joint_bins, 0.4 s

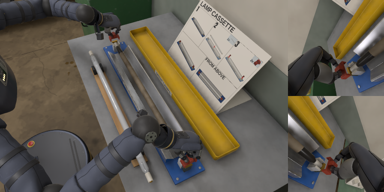R joints 40 55 -18 91 35 -75 1, 618 -505 105, 11 -39 -92, 99 4 10, 1, tips 15 36 124, 17 59 125, 6 45 63, -10 43 56, -22 42 50. L joints 68 34 -65 107 26 -104 49, 590 192 107, 7 39 -92, -99 -4 -10, 2, tips 15 -35 124, 16 -58 126, 7 -45 63, -10 -42 56, -22 -42 51. Torso joints 655. Base. Camera 386 -701 779, 23 56 -79, 92 -38 -1

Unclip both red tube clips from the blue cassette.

114 136 137 95 143 163 102 1 128 128 128 128 128 128 128 128 128 128 128 128 128 128 128 110 163 129 138 127 157 126 1 128 128 128 128 128 128 128 128 128 128 128 128 128 128 128 128 128 128 128
